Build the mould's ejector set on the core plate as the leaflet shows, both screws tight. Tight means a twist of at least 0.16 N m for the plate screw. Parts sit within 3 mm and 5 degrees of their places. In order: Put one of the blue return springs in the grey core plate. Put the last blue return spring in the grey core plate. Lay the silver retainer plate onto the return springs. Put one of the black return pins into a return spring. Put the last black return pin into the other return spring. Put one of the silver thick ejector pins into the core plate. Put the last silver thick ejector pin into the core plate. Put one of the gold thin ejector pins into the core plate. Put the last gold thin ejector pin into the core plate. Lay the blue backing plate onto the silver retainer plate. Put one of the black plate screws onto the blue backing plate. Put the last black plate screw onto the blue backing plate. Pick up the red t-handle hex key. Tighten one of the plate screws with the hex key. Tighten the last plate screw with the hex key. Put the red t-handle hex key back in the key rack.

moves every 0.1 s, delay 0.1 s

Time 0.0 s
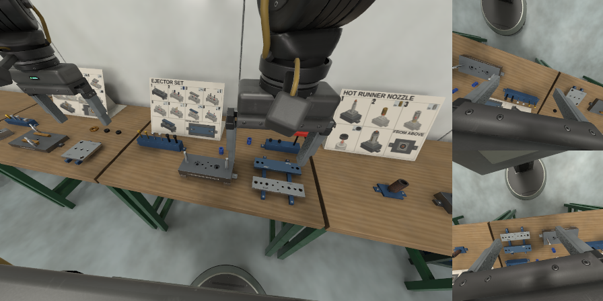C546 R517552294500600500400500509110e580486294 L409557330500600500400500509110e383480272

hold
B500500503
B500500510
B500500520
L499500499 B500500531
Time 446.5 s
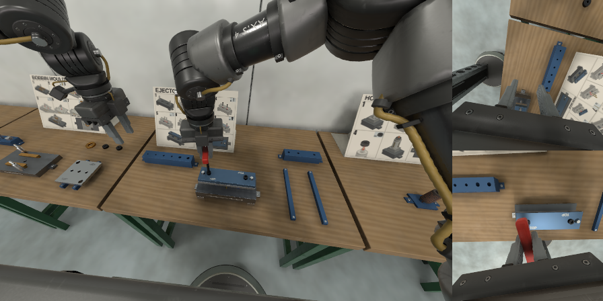C546 R483592332500600500600500507018e536498301 L422576337500600500515500599040e379498294

R500501500500508500500
R500502500500509500500
R500502500500509500500
R500501500500509500500
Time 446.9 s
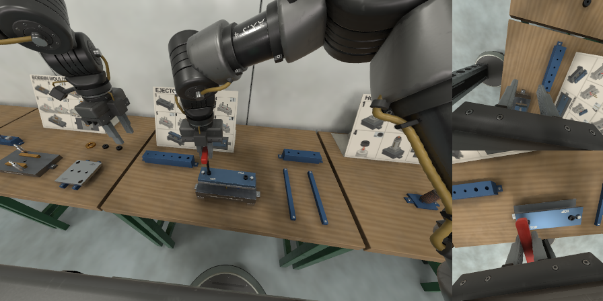C546 R483592332501600500600499497018e536499301 L422576337500600500515500599040e379498294

R500501500500509500500
R500502500500509500500
R500502500500509500500
R501501500500509501500
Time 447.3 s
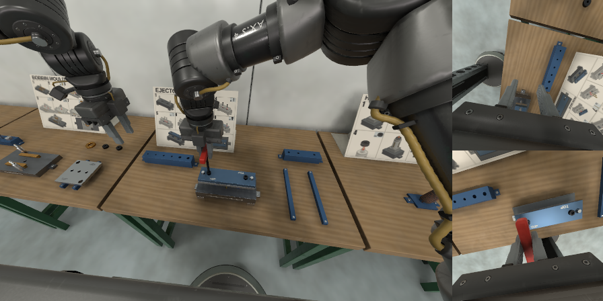C546 R483592332501600501599499485018e536500302 L422576337500600500515500599040e379498294

R501501500500509501500
R500501500500509500500
R500502500500509500500
R500501500500509500500
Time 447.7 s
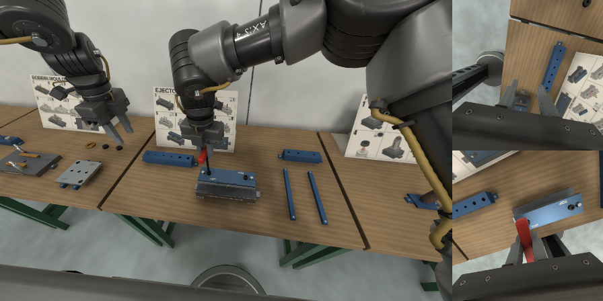C546 R483592332500600500596500473018e537500303 L422576337500600500515500599040e379498293

R500501500500509500500
R500500500500509500500
R500501500500509500500
R500501500500509500500
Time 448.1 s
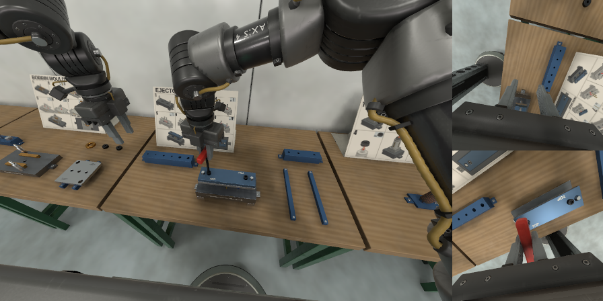C546 R483593332500600500592500461018e537502303 L422576337500600500515500599040e379498293

R500501500500509500500
R500502500500509500500
R500501500500509500500
R500501500500509500500
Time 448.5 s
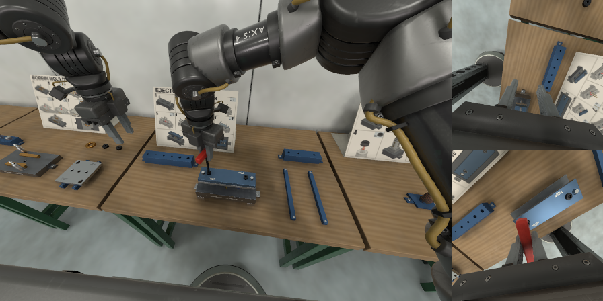C546 R483593332501600500587500450018e538503304 L422576337500600500515500599040e379498294

R500501500500509500500
R500501500500509500500
R500499500500497500500
hold
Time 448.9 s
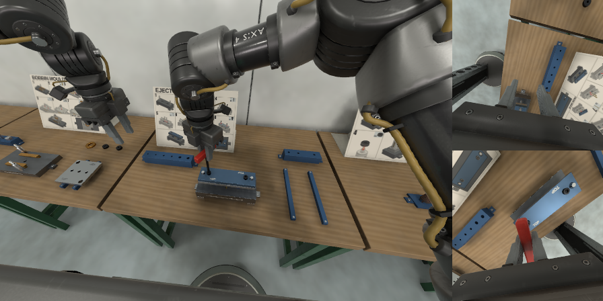C546 R483593332501600500580499440018e538504305 L422576337500600500515500599040e379498294

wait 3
R500500500
R500501500
R500502500
R500503499
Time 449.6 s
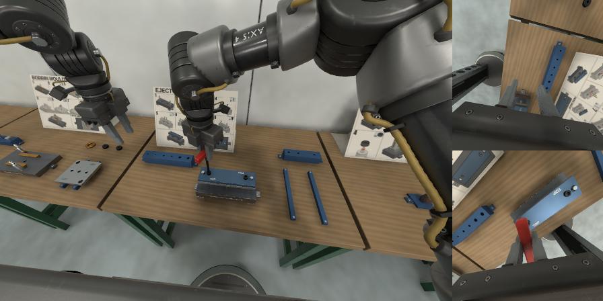C546 R483593332501600500584499446018e537503305 L422576337500600500515500599040e379498293

hold
hold
R500502500
hold
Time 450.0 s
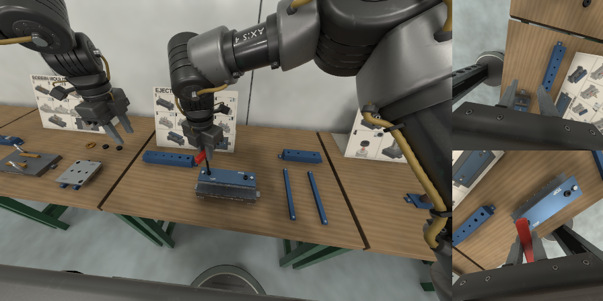C546 R483593332501600501584500446018e538504305 L422576337500600500515500599040e379498294

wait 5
R500503500
hold
hold
R500504500500506500500
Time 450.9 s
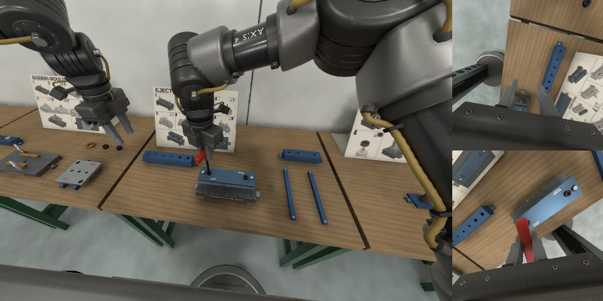C546 R483593332501600500584499446018e537504305 L422576337500600500515500599040e379498294

R500504500500516500500
R500504500500525500500
R500503500500529500500
R500503500500529500500
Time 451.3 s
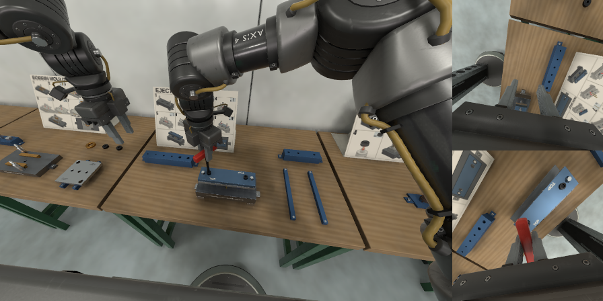C546 R483593332501600501570500428018e538505306 L422576337500600500515500599040e379498294

R501504500500529501500
R501504500500529501500
R500503500500530500500
R501503501499529500500
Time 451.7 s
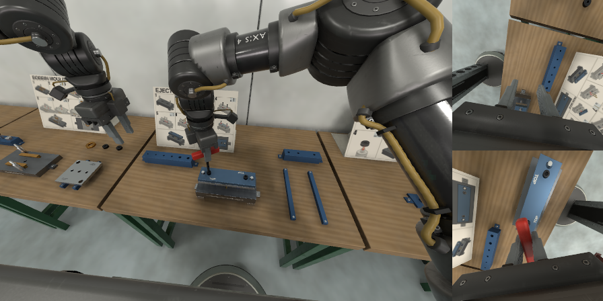C546 R483593332501600501537501407018e539508308 L422576337500600500515500599040e379498294

R501503501499529500500
R501504500500529500500
R501504500500530500500
R501503500500530500500
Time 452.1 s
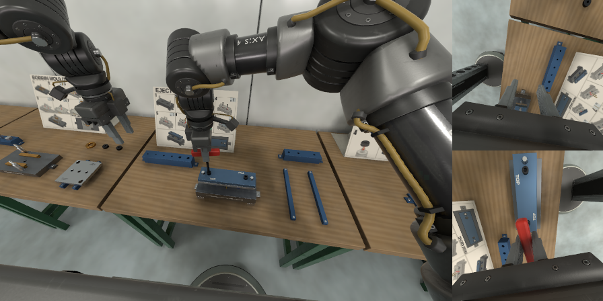C546 R483593332501600500504500400018e539511310 L422576337500600500515500599040e379498294

R501503500500530500500
R501503500500530500500
R501504500500529500500
R501504500500529500500
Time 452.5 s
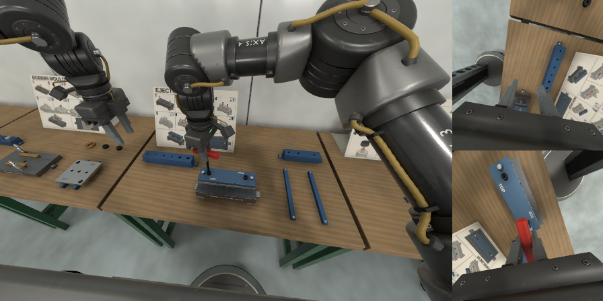C546 R483593332501600500461501408018e540513311 L422576337500600500515500599040e379498294

R501503500500529500500
R501503501499530500500
R501504501499530500500
R501501500500523500500
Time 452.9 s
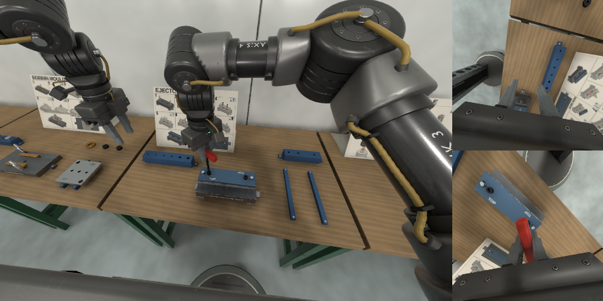C546 R483593332500600500429500430018e540516313 L422576337500600500515500599040e379498294

R500499500500510499500
R500498500500500499500
R501498500500496500500
R500498500500496500500
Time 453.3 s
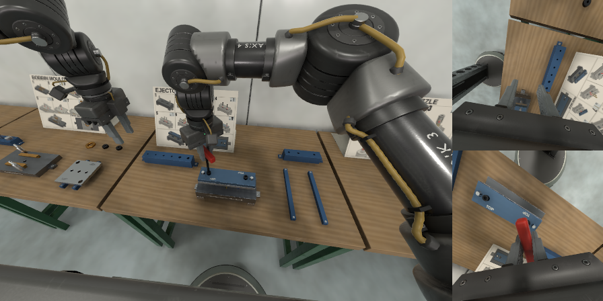C546 R483593332501600500421501439018e540517313 L422576337500600500515500599040e379498293

R500497500
R500497500
R500496500
hold
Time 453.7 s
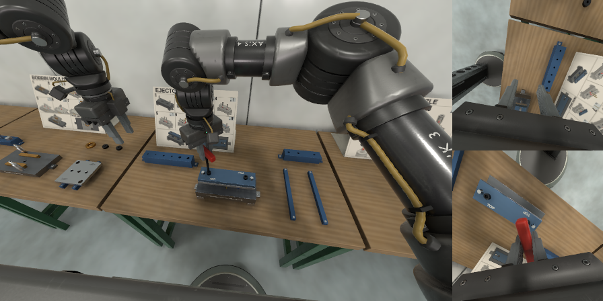C546 R483592332501600499422501437018e539517313 L422576337500600500515500599040e379498293

hold
R501499500
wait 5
R500499500
R501499499501497501500e502493498
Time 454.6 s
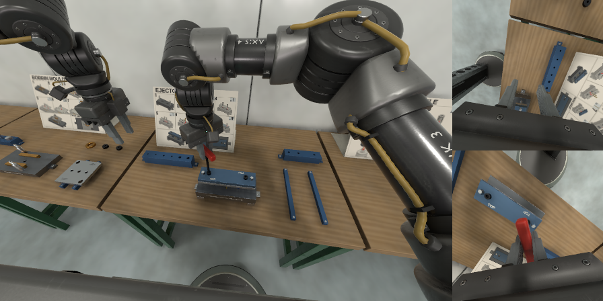C546 R483592332501600500422501437018e540516312 L422576337500600500515500599040e379498293

R501499499501483501500e502482492
R500499499500467500500
R500499499500456500500
R499500499500454500500
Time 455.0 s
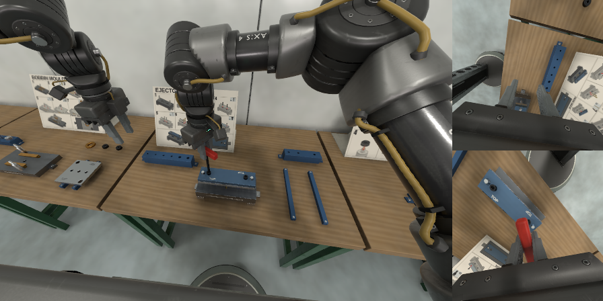C546 R483591332501600500443501418018e540511310 L422576337500600500515500599040e379498293

R500500501500454500500
R500499501500455500500e498488493
R500499500500454500500
R500499500500454500500
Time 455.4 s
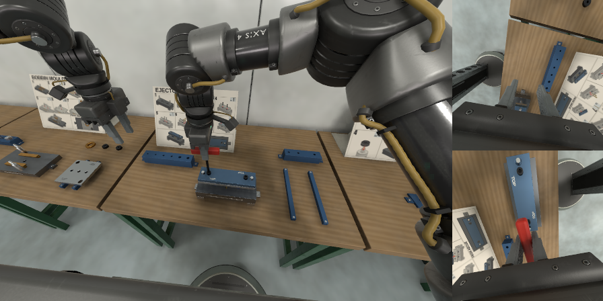C546 R483592332501600500494500400018e539508308 L422576337500600500515500599040e379498293

R500500499500455500500
R500499500500454500500
R501500500500454500500e497488491
R501499500500454500500
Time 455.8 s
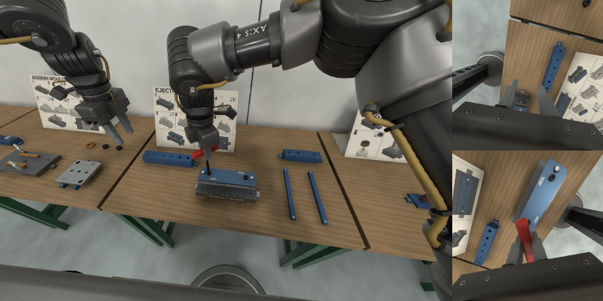C546 R483592332500600501553500415018e539504306 L422576337500600500515500599040e379498293

R501499499500455500500
R500499499500454500500
R500500500500455500500
R500499500500457500500
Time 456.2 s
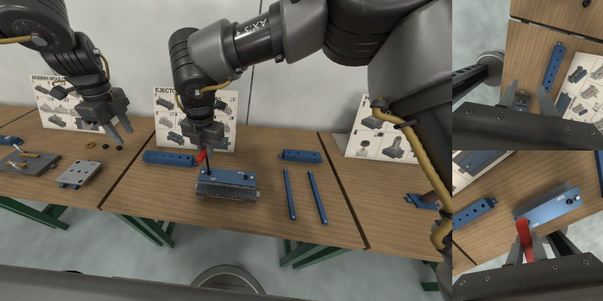C546 R483592332500600501595500469018e537500302 L422576337500600500515500599040e379498294

R500499500500472500500
R500499500500487500500
hold
hold
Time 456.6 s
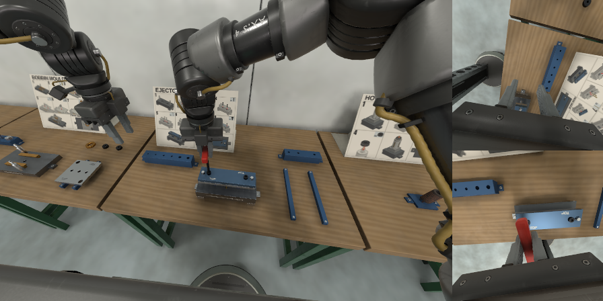C546 R483591332500600501600500502018e536498300 L422576337500600500515500599040e379498293

hold
hold
R501500499
hold
hold
R500499499
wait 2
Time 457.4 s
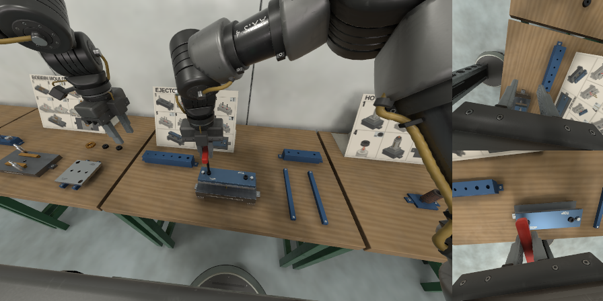C546 R483592332500600500600500502018e536498300 L422576337500600500515500599040e379498293

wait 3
R500500500
R500501500
R500502500
R500502500
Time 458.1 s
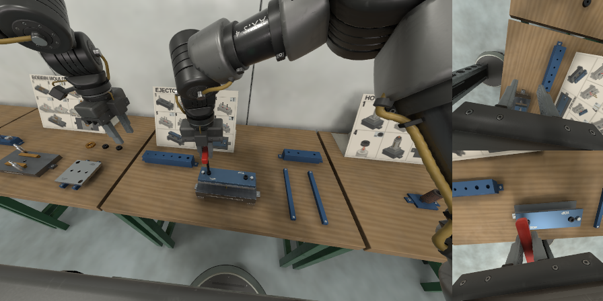C546 R483592332500600500600500502018e536498300 L422576337500600500515500599040e379498293

R500502500
R500503500
hold
R500502500
hold
hold
hold
hold
R500500500
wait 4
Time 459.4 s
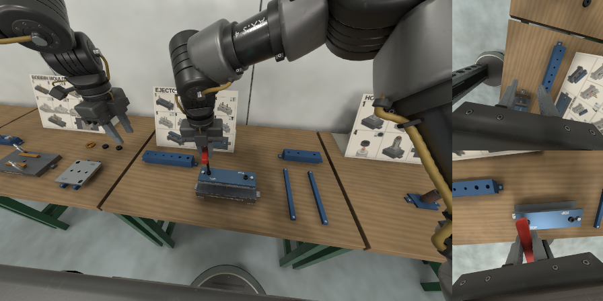C546 R483592332500600500600500502018e536498301 L422576337500600500515500599040e379498293

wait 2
R500501500
hold
R500502500500502500500
R500501500500505500500
R500501500500508500500
R500502500500509500500
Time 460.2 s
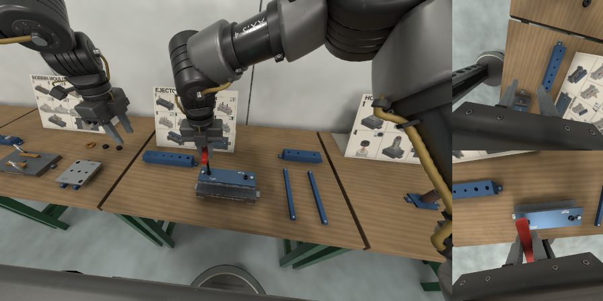C546 R483592332501600501600500497018e536498301 L422576337500600500515500599040e379498294

R500502500500509500500
R500501500500509500500
R500501500500509500500
R501501500500509501500
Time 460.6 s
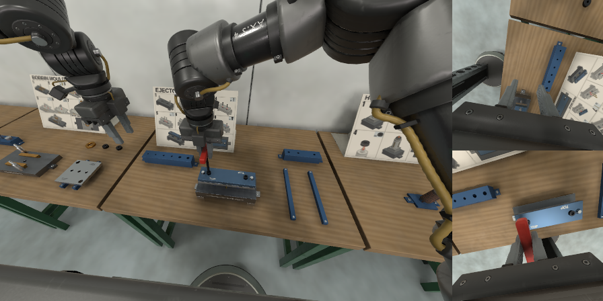C546 R483592332501600501599499485018e536499301 L422576337500600500515500599040e379498294

R501502500500509501500
R500502500500509500500
R500501500500509500500
R500501500500509500500
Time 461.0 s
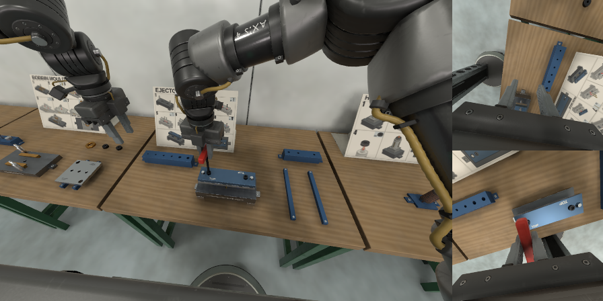C546 R483592332500600501596500473018e537500302 L422576337500600500515500599040e379498294

R500501500500509500500
R500502500500509500500
R500501500500509500500
R500500500500509500500
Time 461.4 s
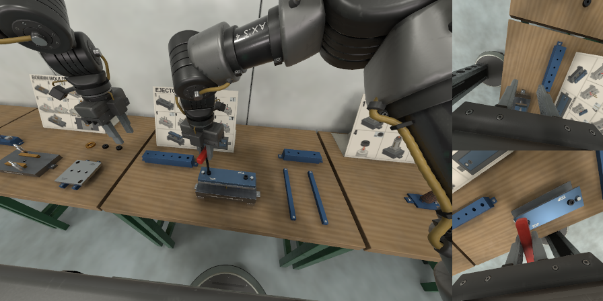C546 R483593332500600500592500462018e537501303 L422576337500600500515500599040e379498293

R500500500500509500500
R500501500500509500500
R500502500500509500500
R500502500500509500500
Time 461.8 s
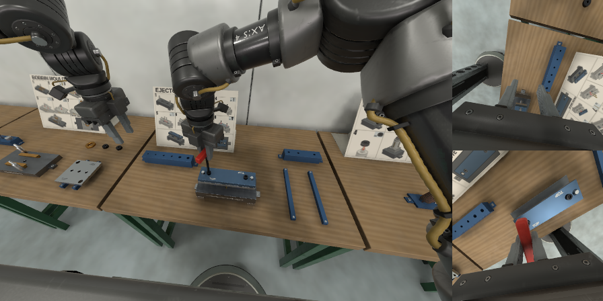C546 R483593332501600500587500451018e537502304 L422576337500600500515500599040e379498294

R500501500500509500500
R500500500500509500500
R500500500500509500500
R500501500500509500500
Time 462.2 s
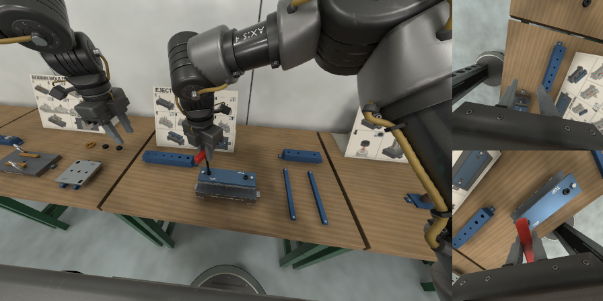C546 R483593332501600500581499442018e538503305 L422576337500600500515500599040e379498293

R500499500500497500500
hold
hold
hold
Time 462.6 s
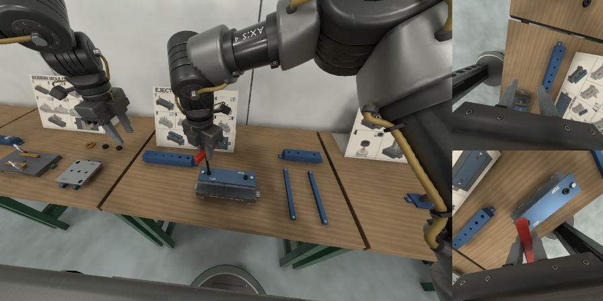C546 R483593332501600500581499441018e537503305 L422576337500600500515500599040e379498293

hold
R500500500
R500501500
R500502500
R500503500
hold
hold
R500502500
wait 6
R500503500
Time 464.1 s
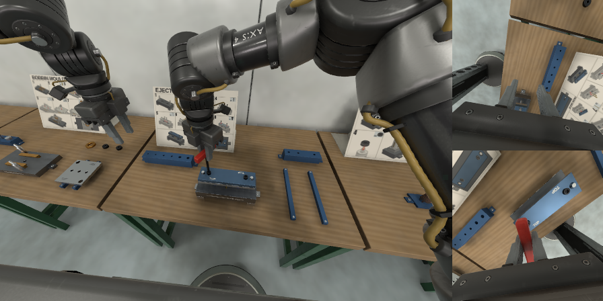C546 R483593332501600500581499441018e537503305 L422576337500600500515500599040e379498294

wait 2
R500504500500506500500
R500504500500518500500
R500504500500528500500
R500503500500533500500
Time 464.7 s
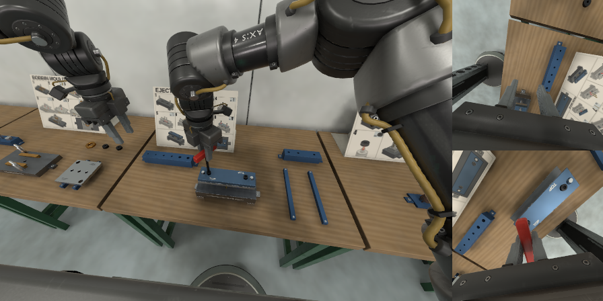C546 R483593332501600501572500430018e537504306 L422576337500600500515500599040e379498294

R500503500500534500500
R501504500500533501500
R501504500500533501500
R501503500500533501500
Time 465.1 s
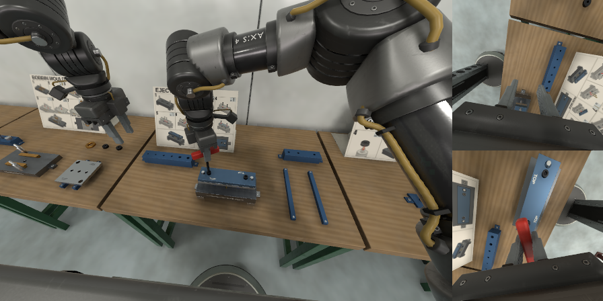C546 R483593332501600501540500408018e538507308 L422576337500600500515500599040e379498294

R500503500500534500500
R501503501499534500500
R501504500500534500500
R501504500500533500500
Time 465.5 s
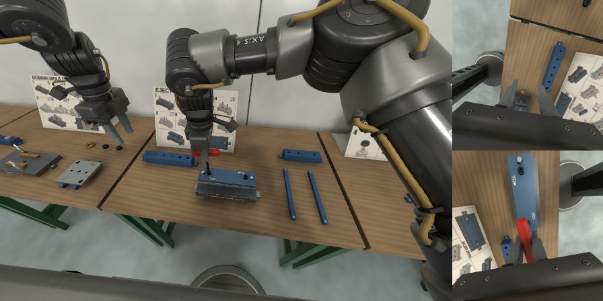C546 R483593332501600500497501400018e539511310 L422576337500600500515500599040e379498294

R501503500500533500500
R501503501499533500500
R501504500500534500500
R501504500500534500500
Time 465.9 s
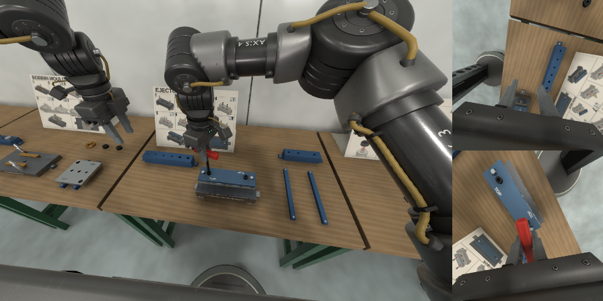C546 R483593332501600500450500414018e540514312 L422576337500600500515500599040e379498294

R501501500500526500500
R501498501499512500500
R501498501499501500500
R500498500500496499500
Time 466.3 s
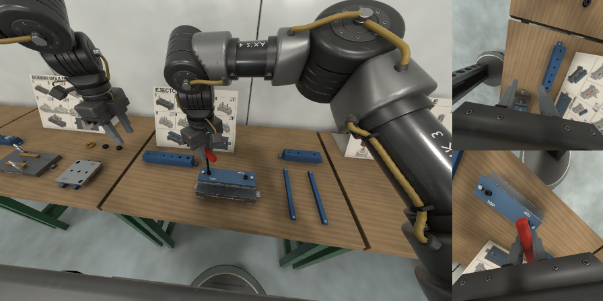C546 R483593332501600499428500431018e540516313 L422576337500600500515500599040e379498293

R500498499501496499500
R500497499
R501496500
R501496500
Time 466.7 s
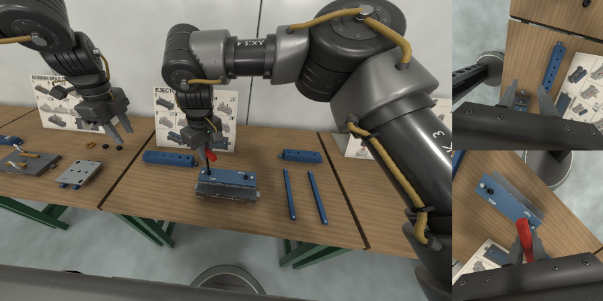C546 R483592332501600500431501428018e540515312 L422576337500600500515500599040e379498294

R501497500
R500498500
hold
hold
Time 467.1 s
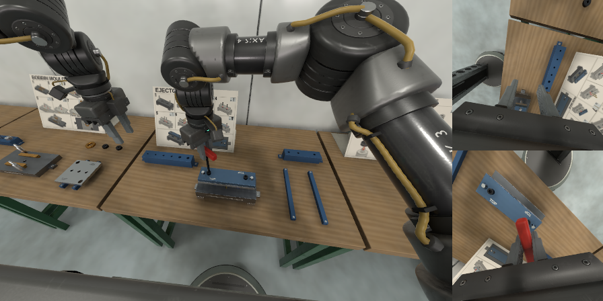C546 R483592332501600500431501428018e539515312 L422576337500600500515500599040e379498293

hold
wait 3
R501499500500500501500e503496499
R501499500500491501500
R501499500500474501500
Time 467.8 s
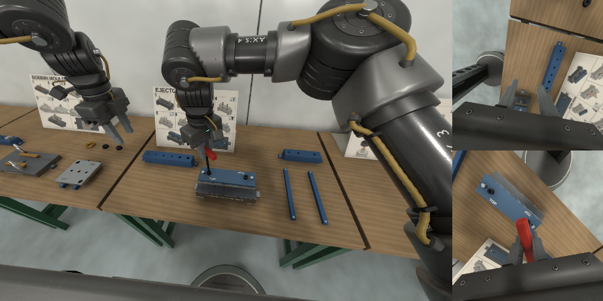C546 R483591332501600500431501428018e540514312 L422576337500600500515500599040e379498293

R500500499500460500500
R500500499500455500500
R500500500500455500500e498488494
R500499500500454500500
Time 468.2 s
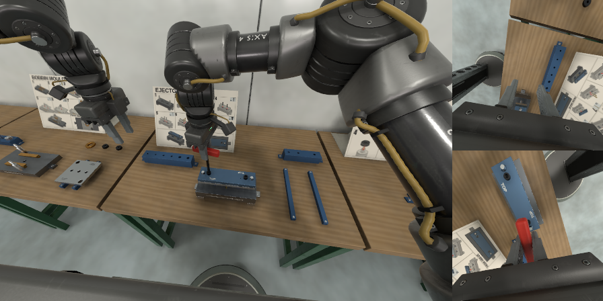C546 R483592332501600500468500405018e540512310 L422576337500600500515500599040e379498293

R500499500500454500500
R500499499500454500500
R500499500500455500500
R500499500500454500500
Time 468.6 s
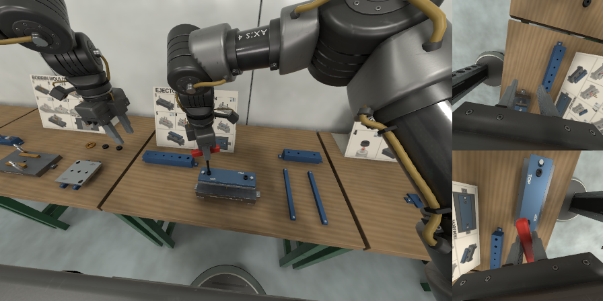C546 R483592332500600500536500407018e539508308 L422576337500600500515500599040e379498293

R501500500500454500500
R500500500500454500500e498488491
R500500500500455500500
R500499499500454500500
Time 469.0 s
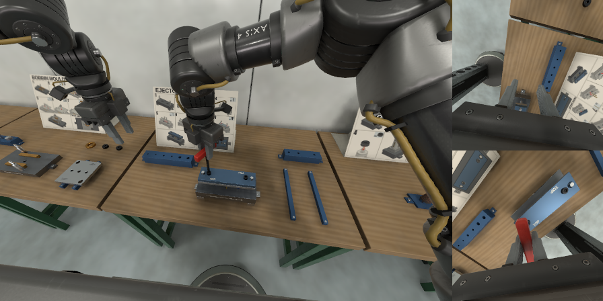C546 R483592332500600500579500439018e539504306 L422576337500600500515500599040e379498293

R501499499500454500500
R500499500500455500500
R500500500500464500500
R500500499500479500500
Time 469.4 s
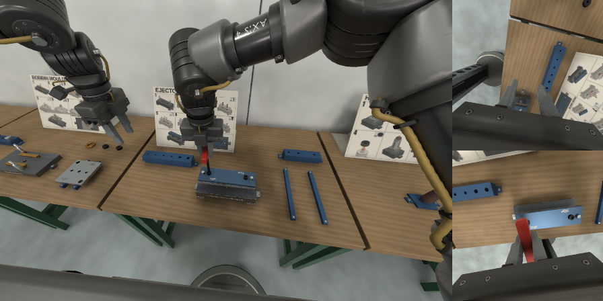C546 R483592332500600500600500496018e537500302 L422576337500600500515500599040e379498293

hold
R501499500
hold
hold
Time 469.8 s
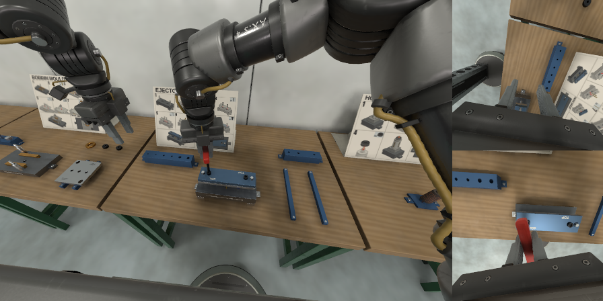C546 R483592332500600500599500514018e537499302 L422576337500600500515500599040e379498293

hold
hold
hold
R500500499
hold
R499500499
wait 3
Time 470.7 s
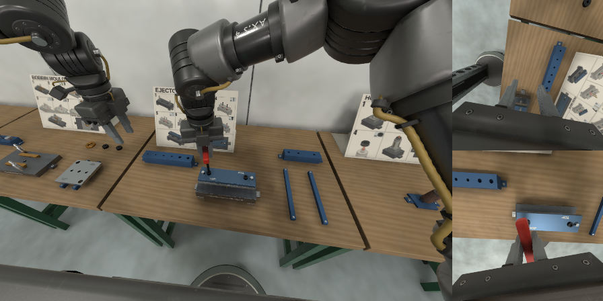C546 R483592332500600500599500514018e537499302 L422576337500600500515500599040e379498293

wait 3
R501501500
R501502500
R501503500
hold
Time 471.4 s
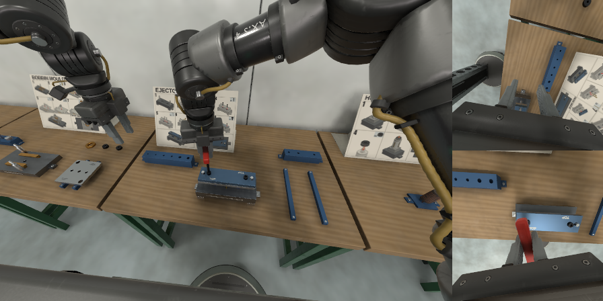C546 R483592332500600500599500514018e537499302 L422576337500600500515500599040e379498293

hold
R500502500
hold
hold
hold
hold
hold
R500500500
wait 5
R500501500
